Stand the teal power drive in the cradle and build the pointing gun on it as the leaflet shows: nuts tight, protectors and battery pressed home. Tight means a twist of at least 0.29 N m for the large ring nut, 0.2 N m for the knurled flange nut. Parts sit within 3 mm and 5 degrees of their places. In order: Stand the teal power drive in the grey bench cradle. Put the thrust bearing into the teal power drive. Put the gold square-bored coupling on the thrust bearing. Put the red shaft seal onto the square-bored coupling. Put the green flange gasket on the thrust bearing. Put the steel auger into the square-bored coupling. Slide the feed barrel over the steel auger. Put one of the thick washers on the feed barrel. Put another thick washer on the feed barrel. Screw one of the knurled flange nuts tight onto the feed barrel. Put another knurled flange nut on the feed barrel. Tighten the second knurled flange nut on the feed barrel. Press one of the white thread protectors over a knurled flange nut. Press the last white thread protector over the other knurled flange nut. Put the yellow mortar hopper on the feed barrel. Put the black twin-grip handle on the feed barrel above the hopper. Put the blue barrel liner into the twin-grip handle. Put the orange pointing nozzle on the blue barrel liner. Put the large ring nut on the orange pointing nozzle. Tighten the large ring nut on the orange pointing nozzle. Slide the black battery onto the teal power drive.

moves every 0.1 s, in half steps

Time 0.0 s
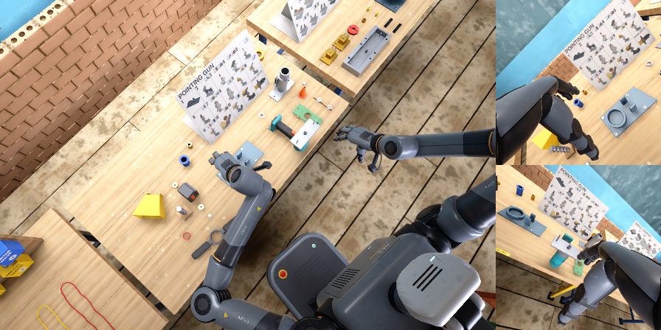C573 R593762348500600501436499577096t517487622i529606624m506607625r482607621e658646301 L486756325500600500564500423096t517513622i529394623m506393625r482393621e476731221

hold
hold
Lr501511502
Lr504542495
Lr505563468
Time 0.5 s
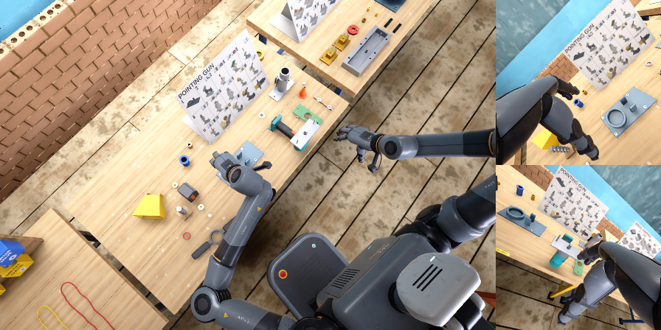C573 R593762348500600501436499577096t517487622i529606624m506607625r482607621e658646301 L486756325500600500564500423096t517513622i529394623m506393625r485423620e476731221

Lr504551450
Lr501523457
hold
Lr500501493
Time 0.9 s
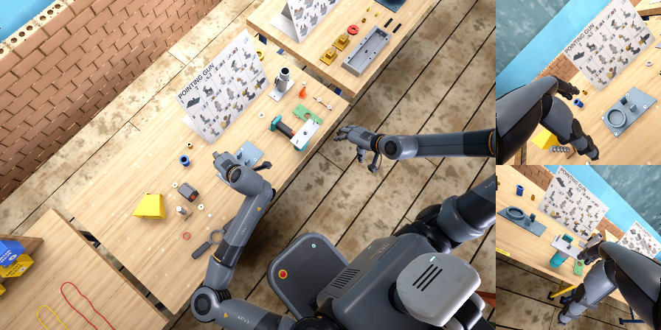C573 R593762348500600501436499577096t517487622i529606624m506607625r482607621e658646301 L486756325500600500564500423096t517513622i529394623m506393625r487460571e476731221

Lr500499495
L510502502500498500500t500494502i499506501m500506500r500499496
L526506504500496500500t500489502i499511501m500512500
L550510508500494500500t500488501i499507501m500512500
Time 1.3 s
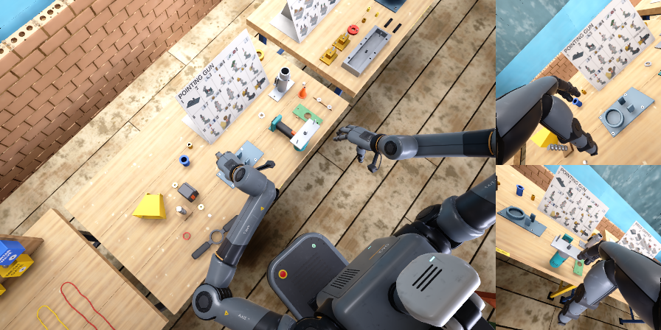C573 R593762348500600501436499577096t517487622i529606624m506607625r482607621e658646301 L490757326500600500566500425086t517505624i528403625m506402625r487460567e477732222

L578516512500490500500t500495500i500505500m500505500
L596518516500486500500t500497500i500504500m500504500
L602520518500484500500t500496501i500503500m500504500
L606522518500484500500t500483501i500507501m500509500r500500497e548516564
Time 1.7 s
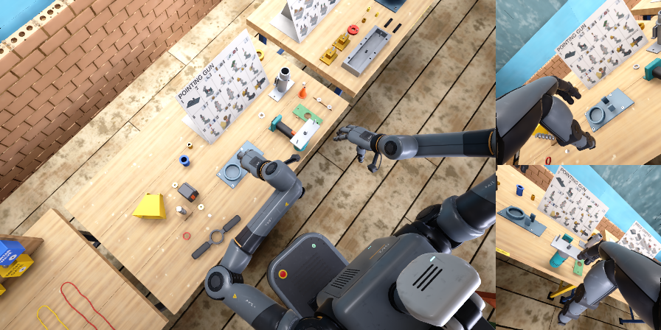C573 R593762348500600501436499577096t517487622i529606624m506607625r482607621e658646301 L511761329501600500573500432074t517499624i528407625m506408625r487460567e484736233

L606522518500486500500t500497500i500502500m500502500r500500499e552512564
L604522516500486500500t500489500i500507500m500506500r500500498e560512562
L604522516500484500500t500508499i500497499m500496500r500500502e568512560
L606522518500484500500e564496562
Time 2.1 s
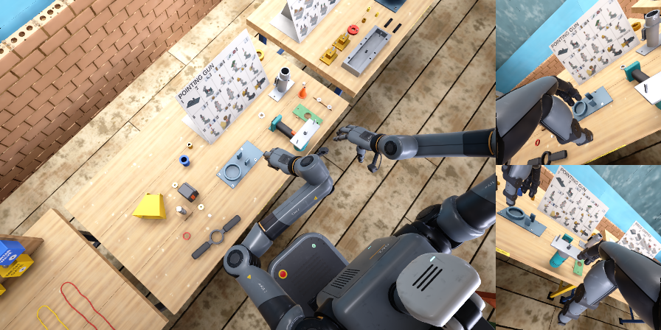C573 R593762348500600501436499577096t517487622i529606624m506607625r482607621e658646301 L534766333501600500581499441066t517493624i527410625m506411625r487460566e497739247

L604522518500486500500e554470564
L594518516500488500500e546458560
L580516512500488500500e542458550
L560512508500490498500e534464538
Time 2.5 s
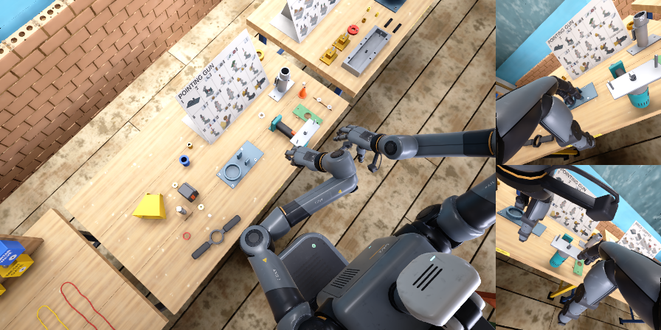C573 R593762348500600500436499577096t517487622i529606624m506607625r482607621e658646301 L553771337500600500586500450074t517499624i528408624m506408625r487460567e508732260

L540506506500494498500e522468526
L520504504e512478516
Le504490506
L500500500
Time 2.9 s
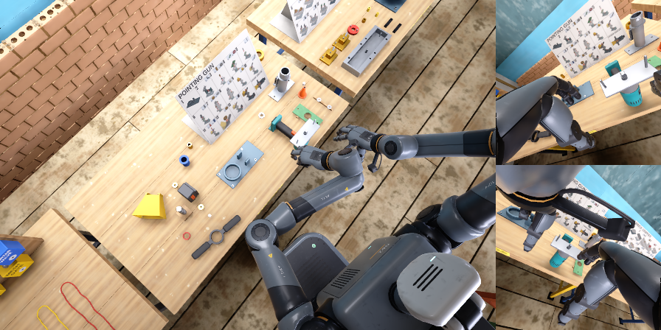C573 R593762348500600500436499577096t517487622i529606624m506607625r482607621e658646301 L557771338501600500587499451074t517499624i528408624m506408625r487460567e511727264

hold
hold
B505500496
B517500487
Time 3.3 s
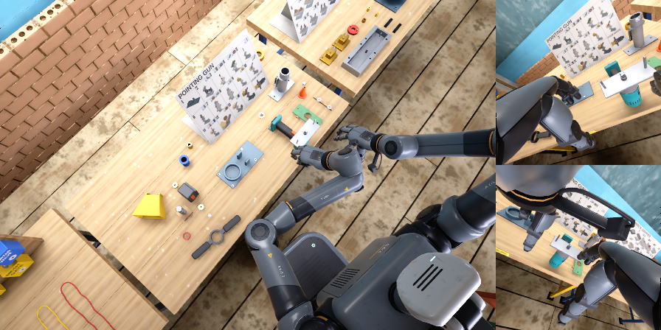C573 R594762349499600501436499577096t517487622i529606624m506607625r482607621e658646302 L557771338501600500587499450074t517499624i528408624m506408625r487460567e511727265

B532499475
R496504508 L496504508 B544499465
B552498460
L500504506 B554498458
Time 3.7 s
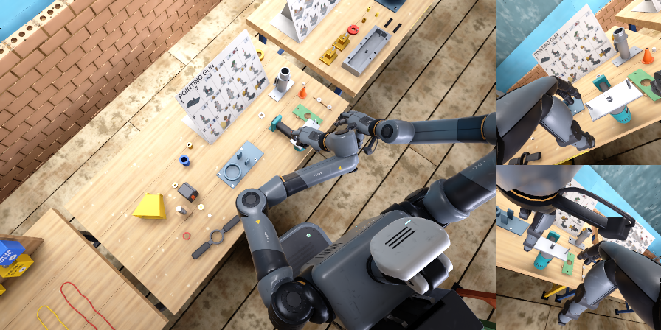C573 R595762365500600500445499584096t517487622i529606624m506607625r482607621e655646309 L558771359501600500581499441074t517499624i528408624m506408625r487460567e504727286

B551498460
R504498496 B542499468
B529499479
B513500491
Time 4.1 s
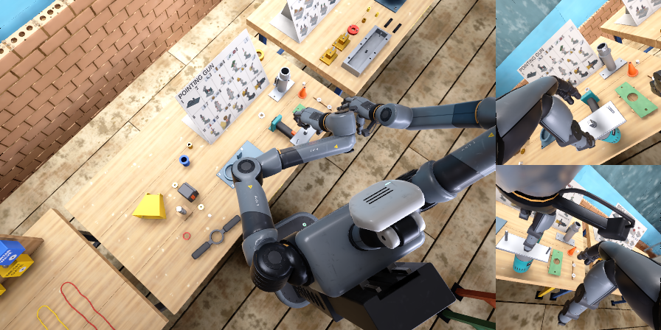C573 R598762378500600500453500588096t517487622i529606623m506607625r482607621e652646318 L560772375501600499575499434074t517499624i528408624m506408625r487460567e501727310

R500496492 L500496492
hold
hold
hold
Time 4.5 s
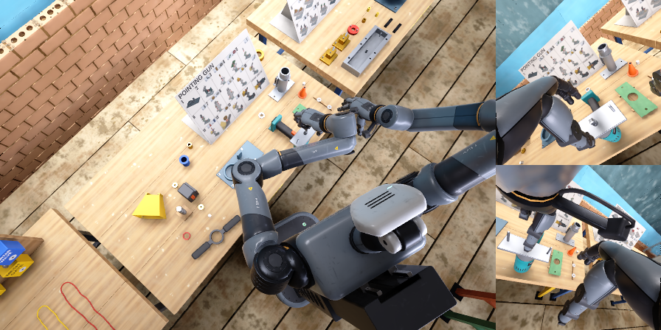C573 R598762376500600501453499588096t517487622i529606623m506607625r482607621e652646318 L560771373501600500576499435074t517499624i528408624m506408625r487460567e500727311

hold
hold
R500498498 L500498498
hold
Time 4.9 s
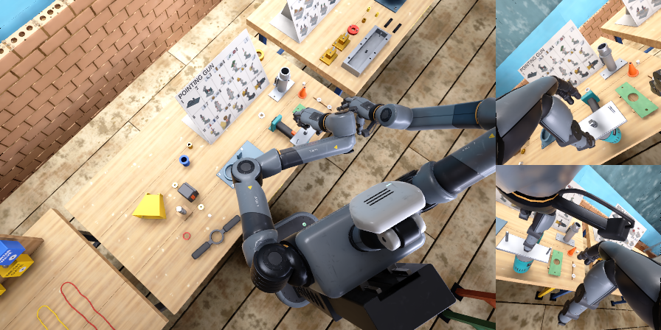C573 R597762377500600501452499588096t517487622i529606623m506607625r482607621e652646318 L560771373501600500576499435074t517499624i528408624m506408625r487460567e500727311

hold
L500514500e498492502
L500528498e496484506
L500536498e496482506
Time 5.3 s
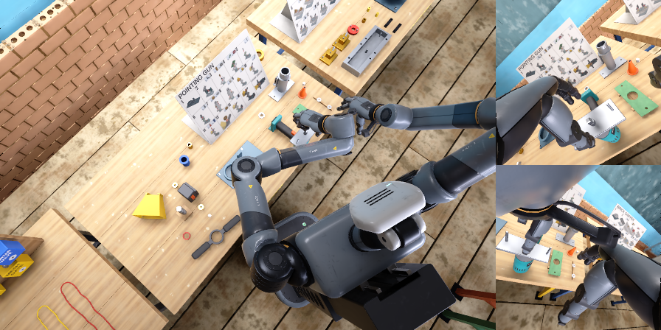C573 R597762377500600501452499588096t517487622i529606623m506607625r482607621e652646318 L560776373501600499576499435074t517499624i528408624m506408625r487460567e500725311

L500540496e498484506
L500540498e502496502
L498540500e504510498
L500542500e506514496
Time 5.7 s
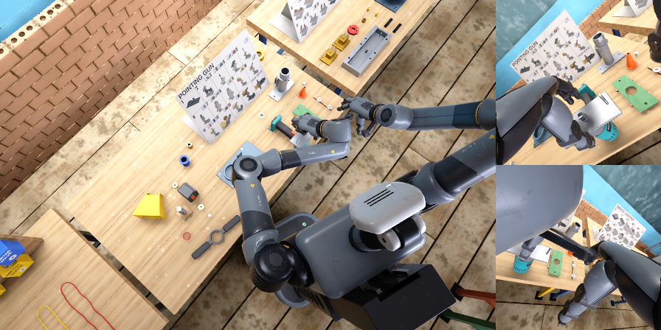C573 R597762377500600501453499588096t517487622i529606623m506607625r482607621e652646318 L560785373501600499576499435074t517499624i528408624m506408625r487460567e500724312

L500540500
L500534498
L500526498
L500514500
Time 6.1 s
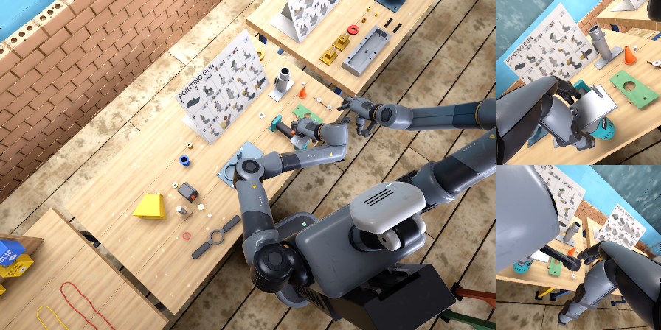C573 R597762377500600501453499588096t517487622i529606623m506607625r482607621e652646318 L560791373501600499576499435074t517499624i528408624m506408625r487460567e501727311

L500504500502500500500
hold
Lt500498500i500504500m500503500
Lt500496500i499506500m500505500
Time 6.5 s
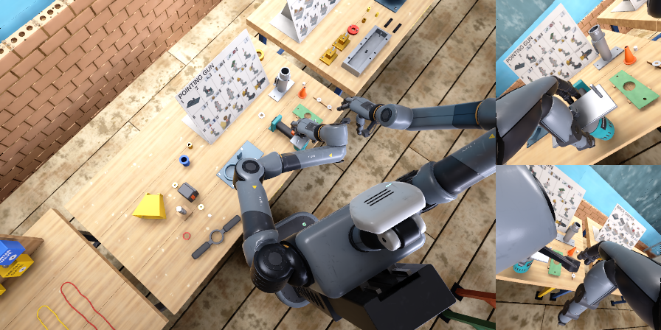C573 R597762377500600501453499588096t517487622i529606623m506607625r482607621e652646318 L560792373501600500576500435072t517498624i528410624m506409625r487460567e501727311

Lt500496500i499506500m500505500
Lt500496500i499506500m500505500
Lt500496500i499506500m500505500
Lt500496500i499505500m500505500
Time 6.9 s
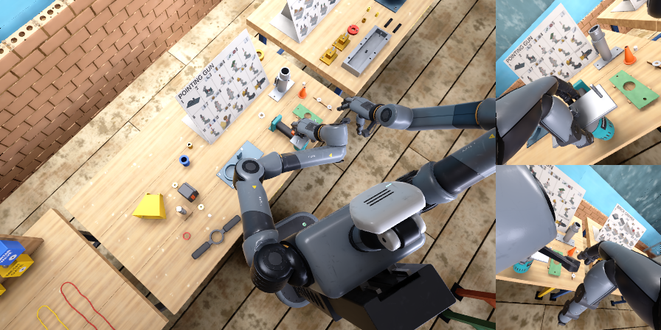C573 R597762377500600501453499588096t517487622i529606623m506607625r482607621e652646318 L560792373501600500576500435060t517493624i527417624m506416625r487460567e501727311

Lt500496500i499505500m500505500
Lt500496500i500500501m500505500
Lt500496500i500499500m500502500
Lt500496500m500499500
Lt500494499i500503499m500504499
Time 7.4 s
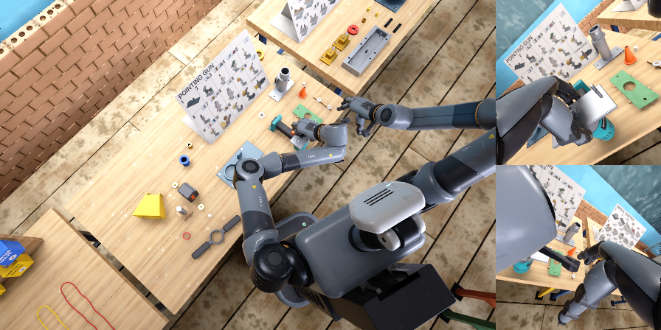C573 R597762377500600501453499588096t517487622i529606623m506607625r482607621e652646318 L560792373501600500576499435054t517489624i527417625m506418625r487460567e501727311

Lt501479497i499511499m500512497r500500497
Lt502466492i499519497m500520494
Lt503462490i498520497m500521494r500500497
Lt504460489i498522497m500522494r500500497
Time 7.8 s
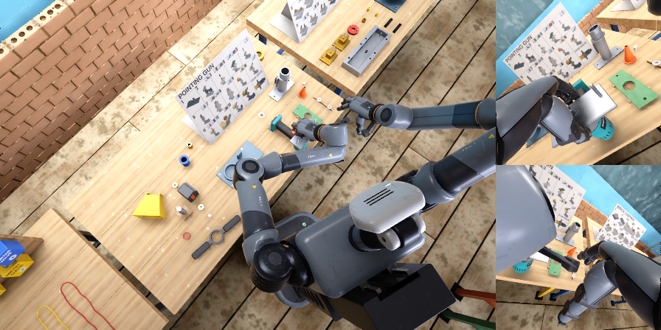C573 R597762377500600500453499588096t517487622i529606623m506607625r482607621e652646318 L560792373501600500576499435048t517486623i527420624m506421624r487460564e501728311

Li498521496r500500497
Lt504460488r500500497
Lr500500497
hold
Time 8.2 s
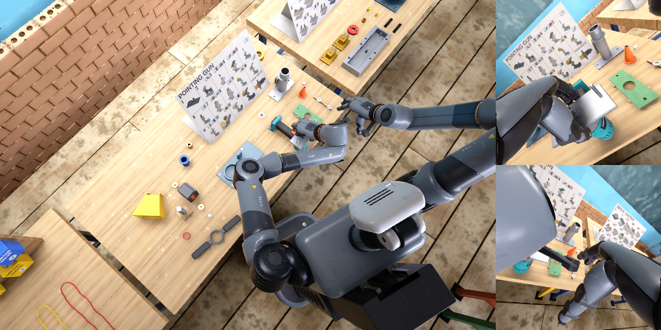C573 R597762377500600501453499588096t517487622i529606623m506607625r482607621e652646318 L560792373501600500576499435048t517486623i526421624m506421624r487459560e501728311

Lr500499497
hold
hold
L500494498r500499499
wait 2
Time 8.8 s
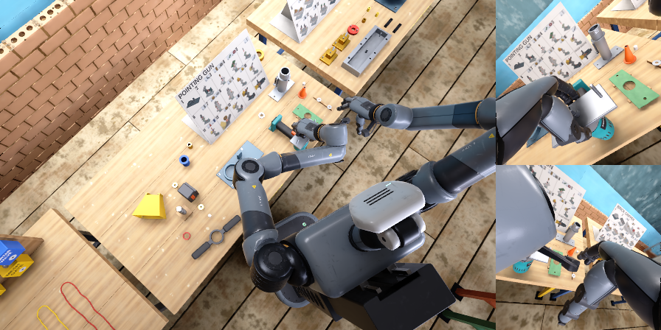C573 R597762377500600500453500588096t517487622i529606623m506607625r482607621e652646318 L560792373501600500576499435048t517486623i526421624m506421624r487458557e501728310

L500480500
L500464500500502500500
L500436500500506500500
L496412498502512502500
